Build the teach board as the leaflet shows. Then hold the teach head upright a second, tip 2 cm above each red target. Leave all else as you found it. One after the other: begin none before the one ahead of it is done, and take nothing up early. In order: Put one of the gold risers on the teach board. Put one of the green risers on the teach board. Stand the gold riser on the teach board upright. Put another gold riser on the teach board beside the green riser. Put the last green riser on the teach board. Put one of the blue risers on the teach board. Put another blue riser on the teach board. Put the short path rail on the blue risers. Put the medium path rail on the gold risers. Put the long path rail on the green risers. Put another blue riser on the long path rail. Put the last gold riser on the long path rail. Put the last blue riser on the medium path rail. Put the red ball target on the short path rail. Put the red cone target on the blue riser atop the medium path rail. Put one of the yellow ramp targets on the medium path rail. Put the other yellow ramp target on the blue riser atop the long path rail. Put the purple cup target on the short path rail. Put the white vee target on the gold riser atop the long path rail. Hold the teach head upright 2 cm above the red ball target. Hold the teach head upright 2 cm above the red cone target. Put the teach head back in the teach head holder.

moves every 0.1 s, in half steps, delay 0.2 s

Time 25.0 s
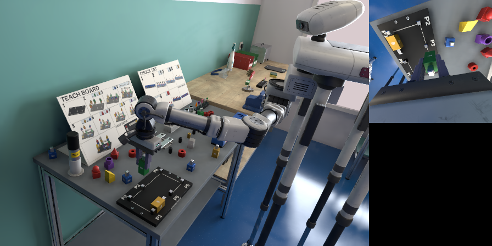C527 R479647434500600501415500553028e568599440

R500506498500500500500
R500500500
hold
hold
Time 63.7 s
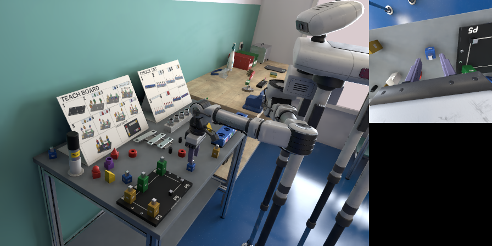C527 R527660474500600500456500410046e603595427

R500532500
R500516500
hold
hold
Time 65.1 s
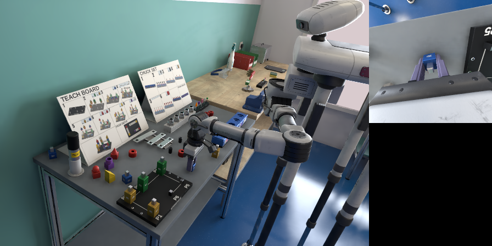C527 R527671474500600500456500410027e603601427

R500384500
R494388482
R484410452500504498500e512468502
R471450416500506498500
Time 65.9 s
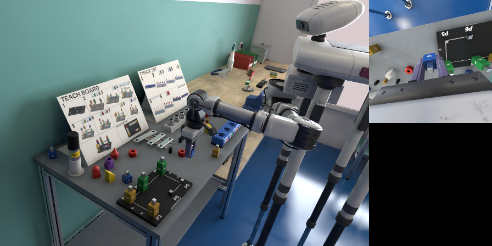C527 R521644457500600500452501412027e605589428

R488570469498502502500
R495552493
R500526500
R500508500
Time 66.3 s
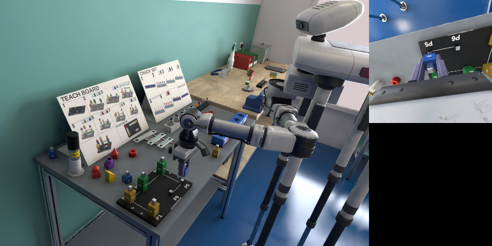C527 R517657445500600500450501413027e605596427

hold
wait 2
R504512501
R506522499500502500500
R504524499
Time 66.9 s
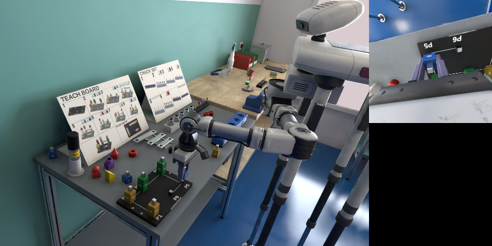C527 R517659445500600500450500413027e605597427

R500516500
R500516500
R500522500
R500532500
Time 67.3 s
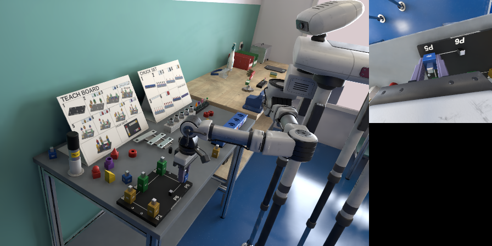C527 R518662445500600500449500414027e606599427

R500542500
R500546500
R500544500
hold
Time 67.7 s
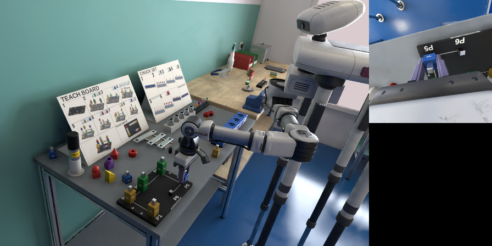C527 R518663445499600500449499414028e606600427

R504506499
hold
hold
R505508497500500500519
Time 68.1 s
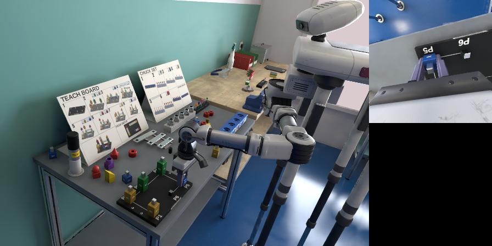C527 R517668446500600500449500414028e605602427

hold
hold
hold
hold
R500502502
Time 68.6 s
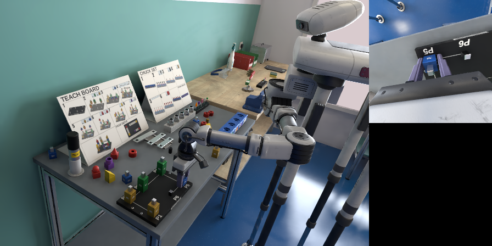C527 R518669445500600500449500414042e605602427

R500484502
R500454502
R494418501
R484394501500502500500
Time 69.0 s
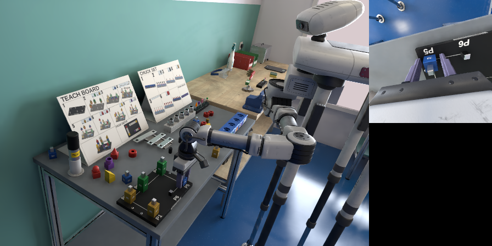C527 R518667446500600500449500414047e605602427

R455400501500506500500
R418426501502510500500
R391460501502514500500
R379486501500516500500
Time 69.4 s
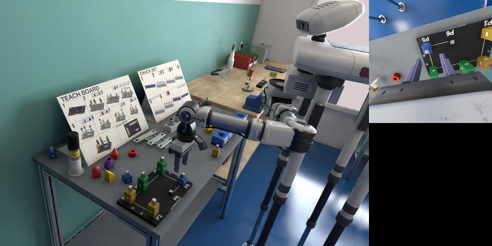C527 R512648445500600500447500415047e602592428

R375500500500518500500
R373504502500518500500
R375512500500518502500
R379522501498516502500
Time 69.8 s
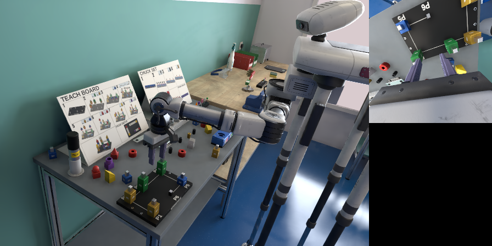C527 R491644445500600501439501421047e580590435

R402536500498514502500
R436548501
R472546496498504502500
R491528496
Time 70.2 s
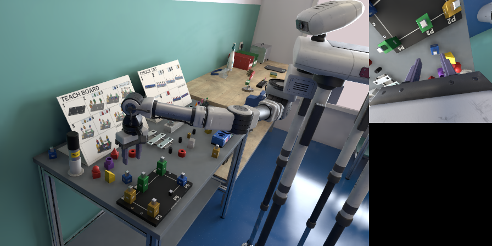C527 R467648445501600501430501428047e557594449

hold
hold
R500502500
hold
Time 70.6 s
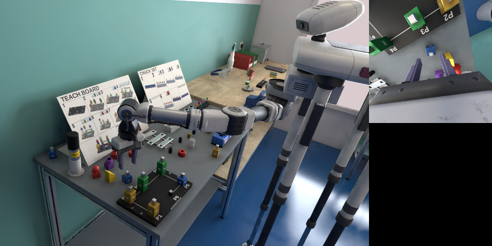C527 R464654445500600500429500430047e553597452

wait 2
R500530500
R498562498500502500500
R500576498
R500566498
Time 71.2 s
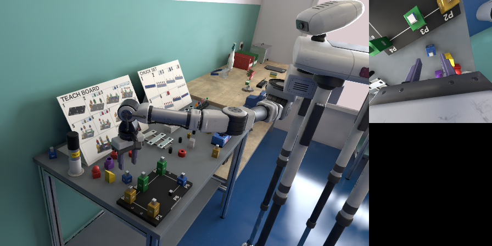C527 R464655445500600500429500430047e553597452

R500548500
R500532500
R500516500
hold
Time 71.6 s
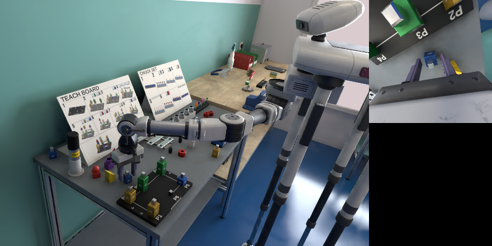C527 R464668445500600500428500430047e553604452

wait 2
R500500500500500500460
R500500500500500500460
R500500500500500500460
hold
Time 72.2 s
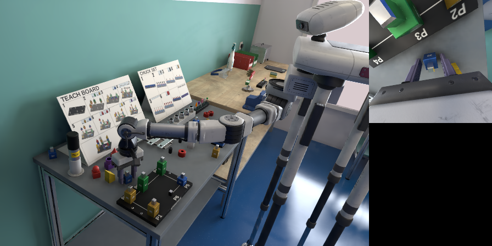C527 R464671445500600500428500430047e553605452

R500500500500500500460
R500500500500500500471
hold
hold
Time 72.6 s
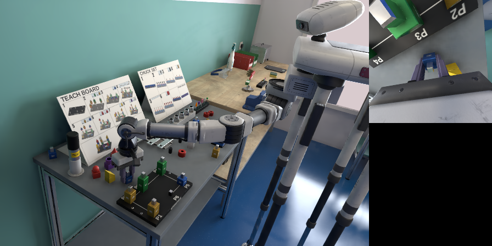C527 R464671445500600500428500430027e553605452

R500480500
R500446500
R502408498
R509384498
R529384490500494500500
R564404477500488500500
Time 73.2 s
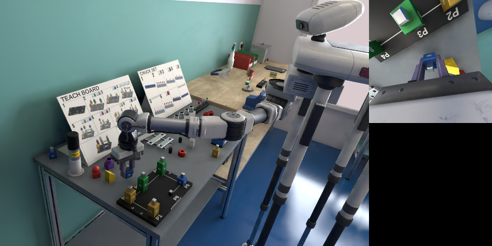C527 R464664445500600500428500430027e553600451

R596438463502484498500e590474433
R616470455502480498500
R623496452502478498500
R627510451500478498500
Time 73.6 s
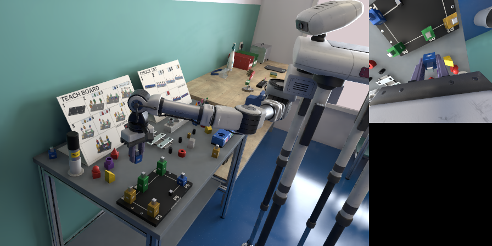C527 R475642441499600499433499425027e565590443

R613534457500480498500
R591568464500482498500
R560588478500488498500
R529582490
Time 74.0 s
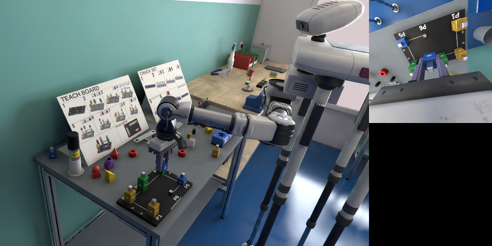C527 R499643431500600500445499416027e589591431

R509554496
R502526500
hold
R500500500
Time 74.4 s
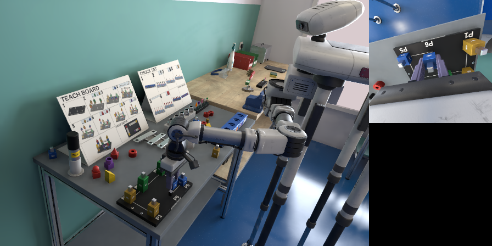C527 R507659429500600500449500414027e597598428

hold
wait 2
R500504498
R500510498
R500516498
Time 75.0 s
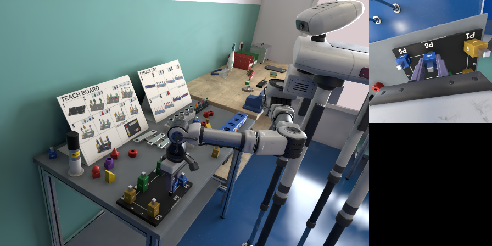C527 R507659429500600500449500414027e597598428

R500516500
R500516500
R500516500
R500520500500498500500
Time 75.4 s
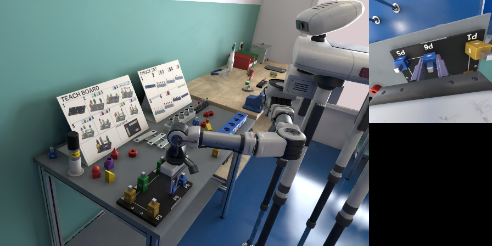C527 R507662428500600500449500414027e597600428

R502524500
R502520500
R502514500
hold
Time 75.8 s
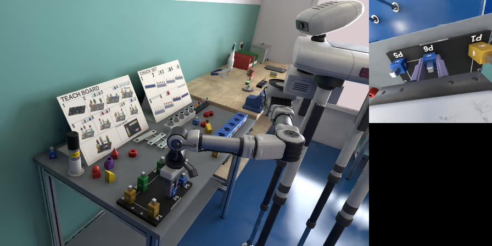C527 R507667428500600500450500413027e597602428

hold
R502506500500500500519
hold
hold
hold
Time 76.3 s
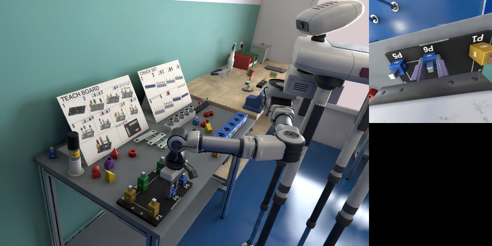C527 R507667428500600500450500413028e597602428

hold
hold
R498480498
R500446500
R499408504500502500500
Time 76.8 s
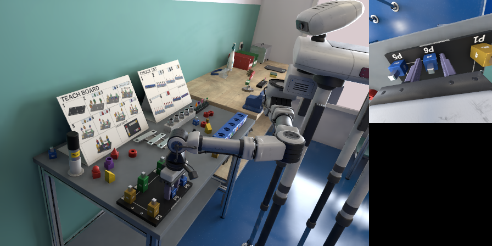C527 R508668429500600500450500413046e597603428

R500384510500506500500
R495396532500518500500
R492434568500534500500
R490474596500548498500
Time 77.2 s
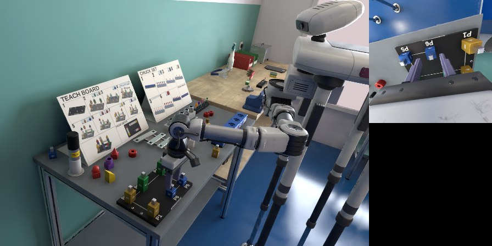C527 R507652429500600500449500414046e597594428

R488496606500554498500e472504506
R488502606500554500500e468510507
R488504606500554500500
R488504606500554500500
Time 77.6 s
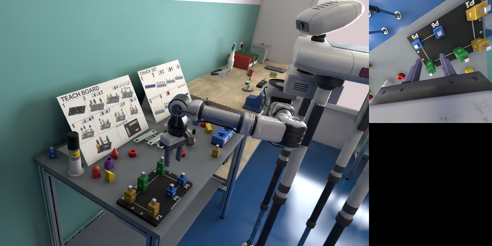C527 R505643445500600500426500433046e594590430

R488502606502554500500
R488502606502552500500
R488502604500552498500
R488502606500554500500
